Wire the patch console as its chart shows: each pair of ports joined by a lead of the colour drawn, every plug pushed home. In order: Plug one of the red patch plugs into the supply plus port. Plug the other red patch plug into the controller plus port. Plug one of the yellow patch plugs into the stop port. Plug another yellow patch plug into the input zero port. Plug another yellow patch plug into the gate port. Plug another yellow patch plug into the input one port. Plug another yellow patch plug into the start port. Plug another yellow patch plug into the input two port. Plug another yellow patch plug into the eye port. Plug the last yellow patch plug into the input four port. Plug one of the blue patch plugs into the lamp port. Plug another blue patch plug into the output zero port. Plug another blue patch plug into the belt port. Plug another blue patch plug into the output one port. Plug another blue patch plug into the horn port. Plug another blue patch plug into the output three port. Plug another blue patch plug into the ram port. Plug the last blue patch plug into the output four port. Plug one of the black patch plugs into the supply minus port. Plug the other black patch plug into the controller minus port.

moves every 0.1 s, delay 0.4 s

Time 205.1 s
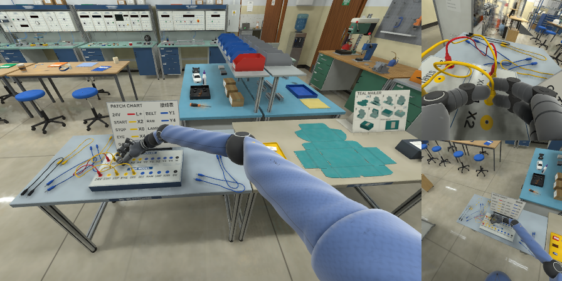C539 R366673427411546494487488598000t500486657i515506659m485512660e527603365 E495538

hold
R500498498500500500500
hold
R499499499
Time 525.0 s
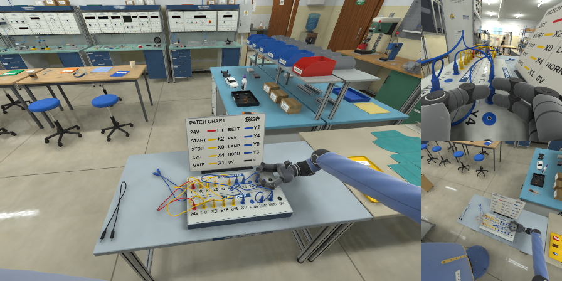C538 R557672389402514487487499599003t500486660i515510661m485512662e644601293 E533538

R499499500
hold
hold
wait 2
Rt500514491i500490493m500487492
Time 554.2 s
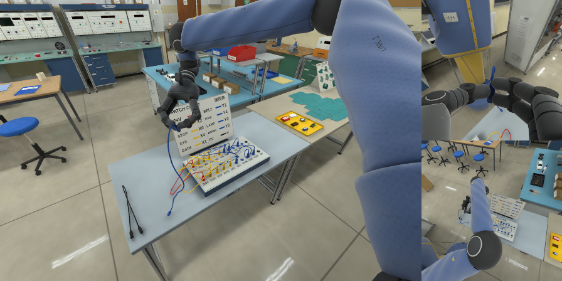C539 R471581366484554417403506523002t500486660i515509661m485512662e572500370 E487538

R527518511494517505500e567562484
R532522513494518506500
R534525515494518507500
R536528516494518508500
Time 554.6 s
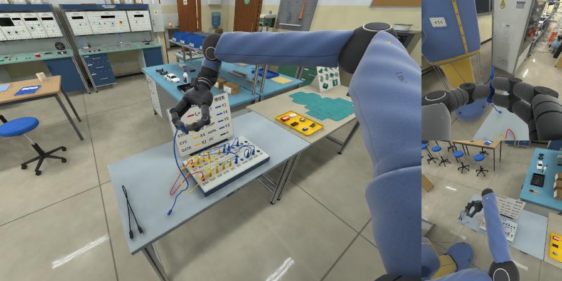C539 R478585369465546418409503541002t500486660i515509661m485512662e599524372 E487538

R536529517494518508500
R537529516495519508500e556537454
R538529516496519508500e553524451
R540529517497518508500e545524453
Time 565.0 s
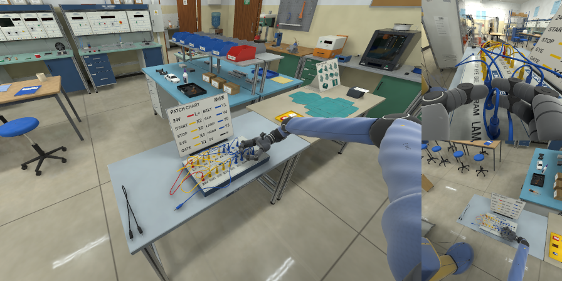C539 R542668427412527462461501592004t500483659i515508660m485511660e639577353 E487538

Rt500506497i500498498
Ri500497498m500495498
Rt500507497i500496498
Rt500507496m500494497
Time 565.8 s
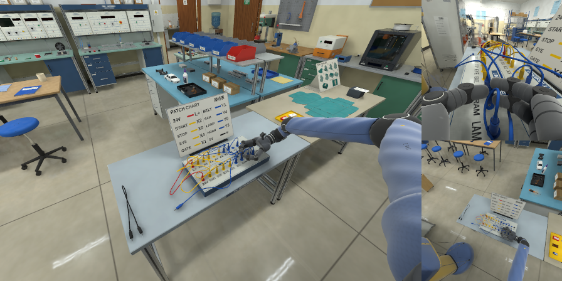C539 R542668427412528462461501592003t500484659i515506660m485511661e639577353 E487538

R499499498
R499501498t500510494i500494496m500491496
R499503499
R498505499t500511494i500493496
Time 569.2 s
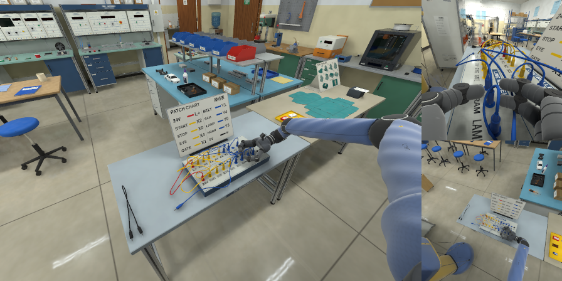C539 R543669426412527462461501592023t500476659i515522660m485522660e638578353 E487538

R499496498502500496500
R500497497502499496500
R499496498502499497500
R498496499502499497500
hold
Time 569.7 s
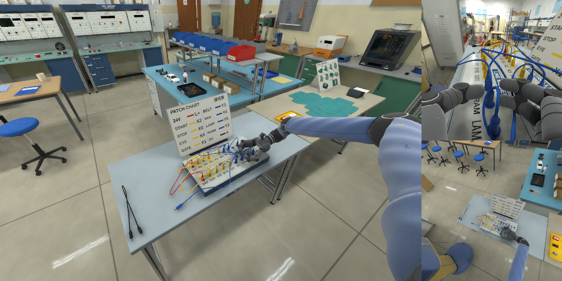C539 R542669426412529462460500592022t500477659i515522660m485521660e638576353 E487538

hold
hold
hold
Rt500506500i500495500m500495500
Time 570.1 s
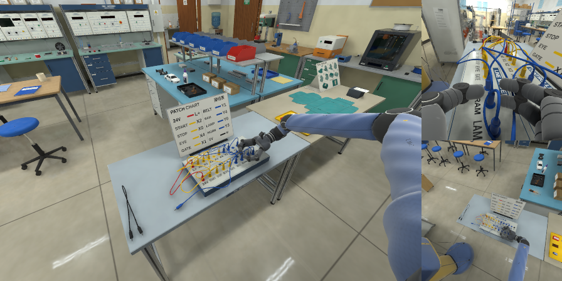C539 R542668426414535462460500591022t500477659i515522660m485521660e639573353 E487538

hold
Ri500495500m500495500
Rt500503500i500495500m500495500
Rt500503500i500495500m500495500
Rt500503500i500495500m500495500
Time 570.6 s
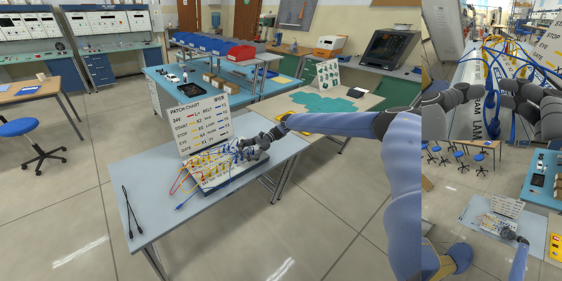C539 R542668426415536462459500591021t500478659i515521660m485521660e639572354 E487538

Rt500504500i500495500m500495500
Rt500504500i500495500m500499500
Rt500500499i500495500
Rt500499499i500495500m500500499
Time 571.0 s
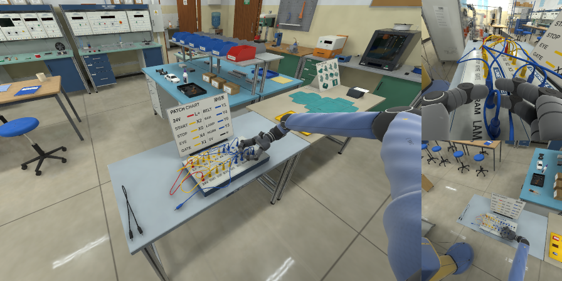C539 R542668426415536462459500591007t500484659i515513660m485513660e639572354 E487538

Ri500495500
Rt500503499i500499499m500498499
Rt500509495i500495496m500494497
Rt500514492i500492494m500490495
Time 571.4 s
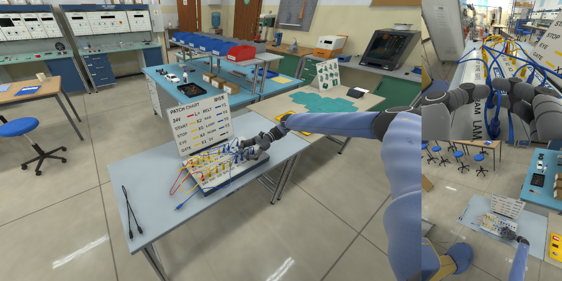C539 R542668426415536462459500591003t500485659i515508660m485512661e639572354 E487538

Rt500515490i500489493m500488493
Rt500515490m500487493
Rt500515490i500491495
hold
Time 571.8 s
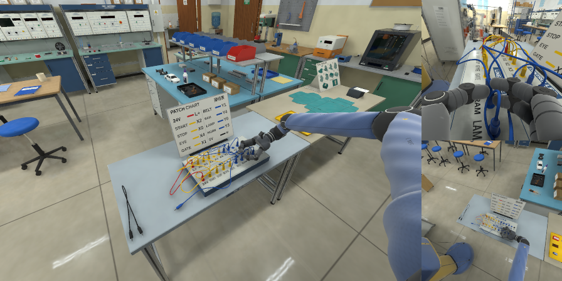C539 R542668426415536462459500591001t500485659i515506659m485512660e638572354 E487538

Rt500516490
hold
hold
hold
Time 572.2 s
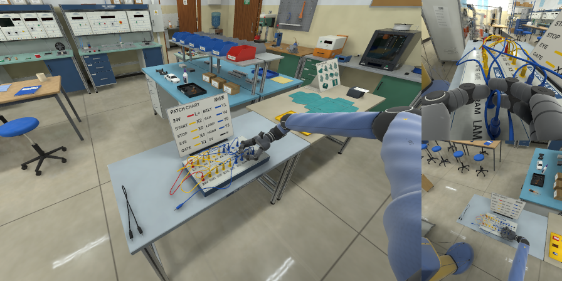C539 R542668426415536462459500591000t500486659i515503659m485512660e639572354 E487538

hold
hold
R499501498
R499503498
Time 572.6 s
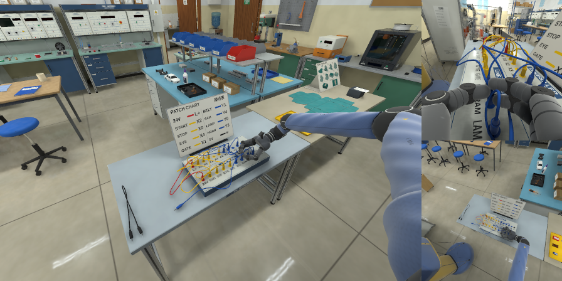C539 R542668426415536462459500591000t500486660i515503659m485513660e639572354 E487538

R500505499
R500506499
R500508499
R500508499
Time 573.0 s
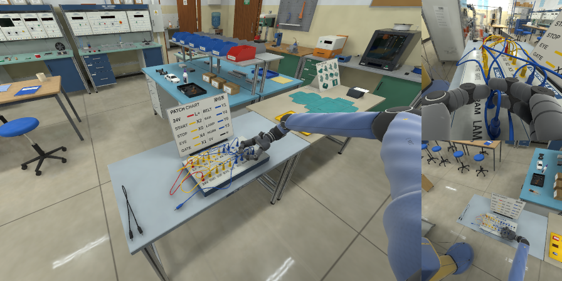C539 R542668426415536462459499591000t500486660i515503659m485513660e638572354 E487538

R500508498
R500511499
R500499499
hold
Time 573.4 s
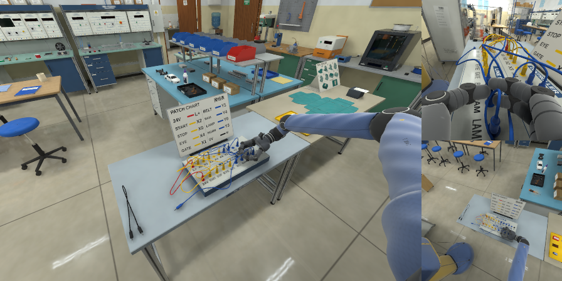C539 R542670427415535462459499591000t500486660i515503659m485512660e638573355 E487538

hold
hold
hold
hold
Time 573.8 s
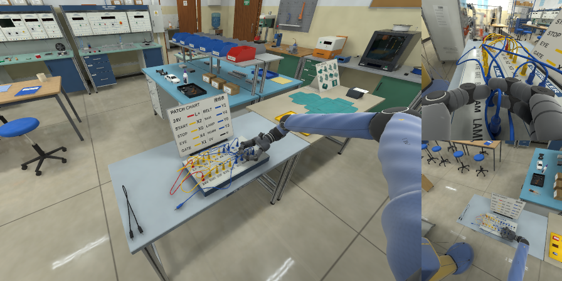C539 R543670427415536462459500591000t500486659i515503659m485513660e637573355 E487538

R499498498
hold
hold
hold
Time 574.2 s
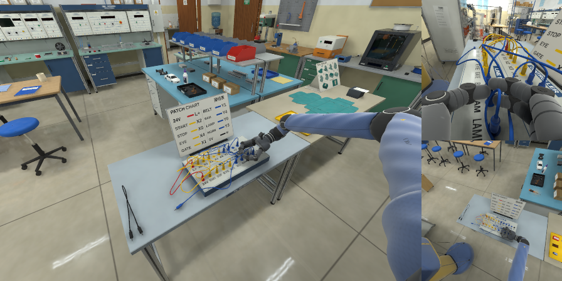C539 R542670426415536462459500591000t500487659i515503659m485513660e638573354 E487538

Rt500515490m500486493
R499498499t500509493i500498497m500492495
Rt500498497i500510500m500502498
Rt500491500i500517501m500508499
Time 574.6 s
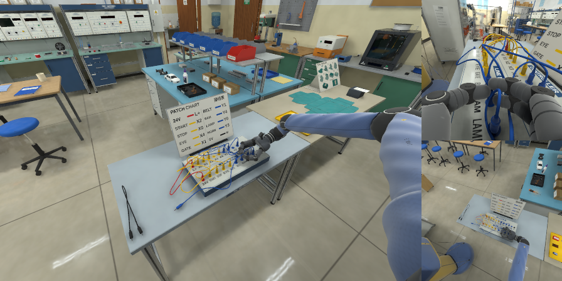C539 R542669426415536462459500591000t500487659i515503659m485513660e638573354 E487538

Rt500490501i500517502m500509500
Rt500492501
Rt500497500i500504501m500503501
Rt500500499
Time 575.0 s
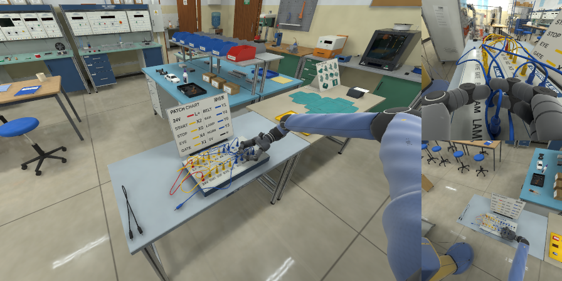C539 R542669426415536462459500591003t500485658i515508658m485513659e638573354 E487538

hold
R501497499
R503494500
R505489501
R508485502
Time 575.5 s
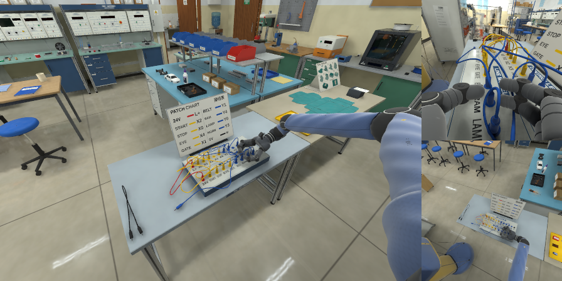C539 R542669426415536462459500591022t500477658i515521660m485521660e638573354 E487538

R511479504501500499500
R514472505501500498500
R519465507501500496500
R522459509502500494500
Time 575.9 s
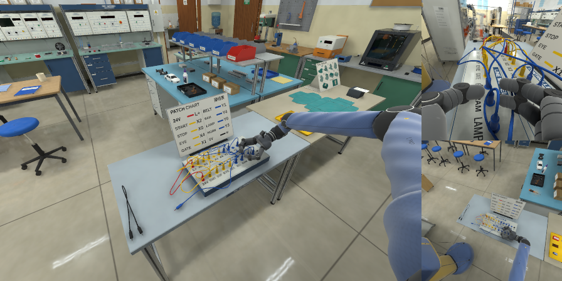C539 R544667427415536462459500591022t500477658i515521660m485521660e639572354 E487538

R525453510503499493500e494462505
R527449511504499492500e489464507
R524451511503499492500e486462510
R520457509502499493500e485462510
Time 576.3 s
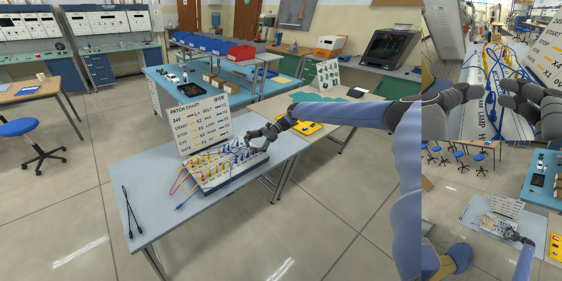C539 R552654430416540464460500592022t500477658i515521660m485521660e641563352 E487538

R513470505502499494500
R508482502
R503491500500499498500
hold
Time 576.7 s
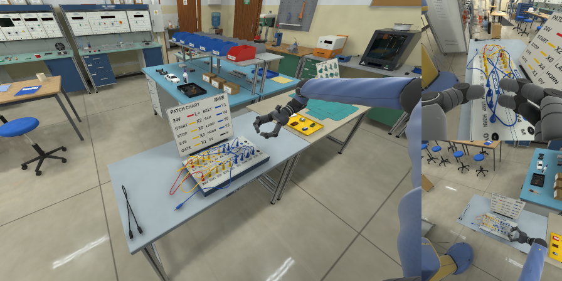C539 R564634436421551466460499592021t500477658i515521660m485521660e642547352 E487538

hold
hold
R499498498
hold
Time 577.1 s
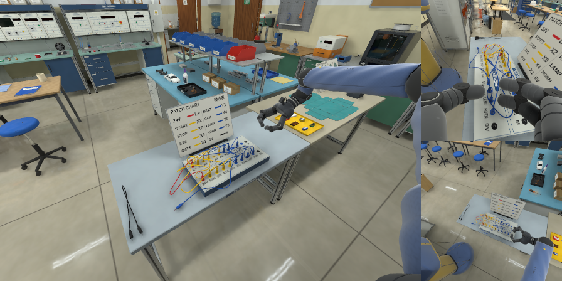C539 R567627437423555467460499592021t500477658i515521660m485521660e640538352 E487538

R495498496501500499500
R489497491502500496500
R480497483503500492500
R469496475505500488500
R458496468507500484500e513493487
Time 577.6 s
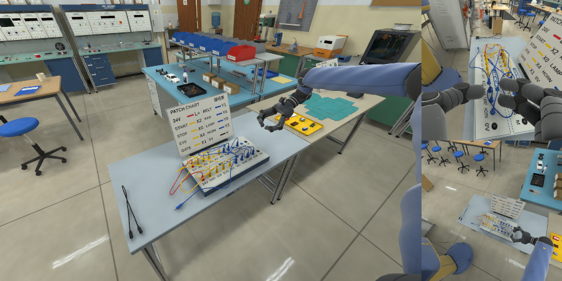C539 R567628437423555466460499592021t500477658i515521660m485521660e639538352 E487538

R451495463509500481500
R446495461509500479500
R447496461509499479500e487482508
R450497464509496482500e475477516
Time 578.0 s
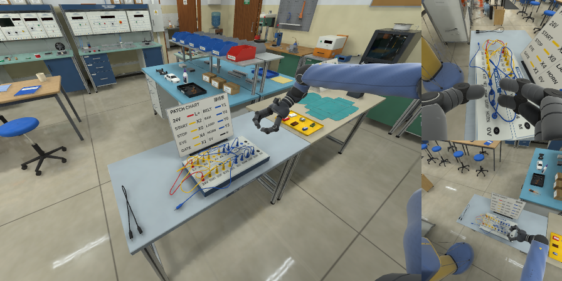C539 R559627431430564469460500591021t500477658i515521660m485521660e645538347 E487538

R455498467508491484500e467475521
R461498470507484487500e460476524
R466498474506478491500e458478523
R470498476505473493500e458479521
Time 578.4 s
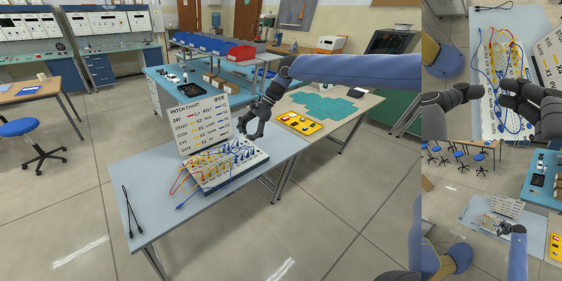C539 R537627415453586479459500591021t500477658i515521660m485521660e645531346 E487538

R471498476505470494500e458480519
R472498477505469496500e458480516
R472499477505469496500
R472498478506469497500
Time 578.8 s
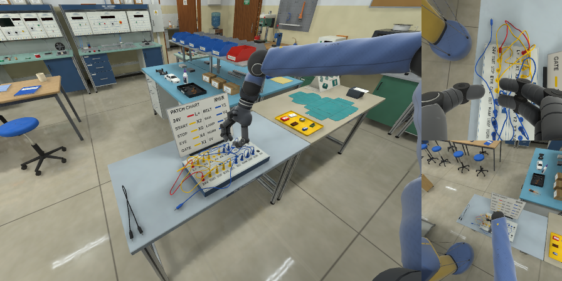C539 R522627404473595482443499582021t500477658i515521660m485521660e630520355 E487538

R472497478506469498500
R473497477506469499500e466484507
R473499477506469499500e467483505
R473499478506469500500e470486504
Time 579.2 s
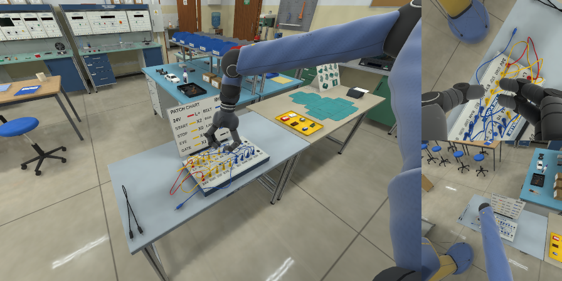C539 R509627393491598482410500544021t500477658i515521660m485521660e612510362 E487538

R473499479506469501500e475491504
R475501479506469502500e478493503
R478505481505470502500e481495503
R480509484503469502500e482500504
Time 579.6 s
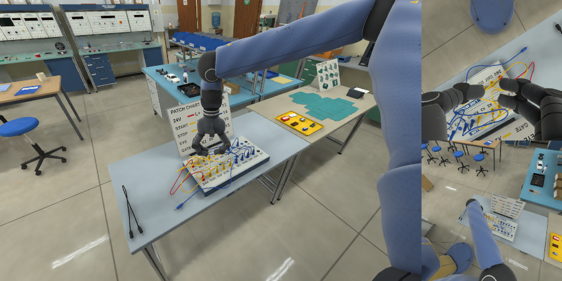C539 R498627383500599490400500497021t500477658i515521660m485521660e596502365 E487538

R482513487501468501500e483504506
R484516489500469501500e483506506
R486518489500469501500e484506506
R486518488500469501500
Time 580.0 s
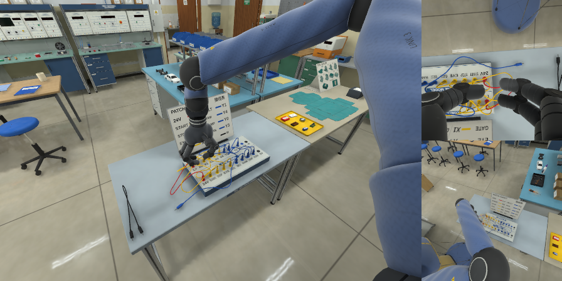C539 R487628375501600499413500452021t500477658i515521660m485521660e585498367 E487538

R486518488500469500500
R486519488500468500500
R487520488500468500500e481508506
R487520487500469501500e481508505
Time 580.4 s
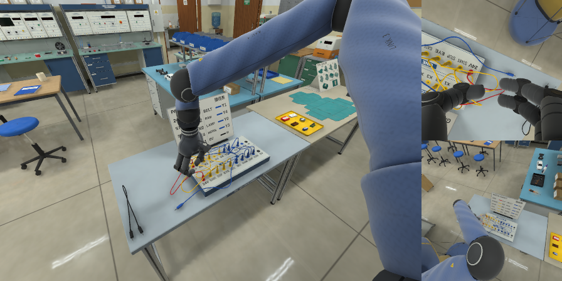C539 R480636370500600500446500416021t500477658i515521660m485521660e576499369 E487538

R487518487500469501500e481507504
R486518488501469500500
R486519489501469500500
R487524490500472501500
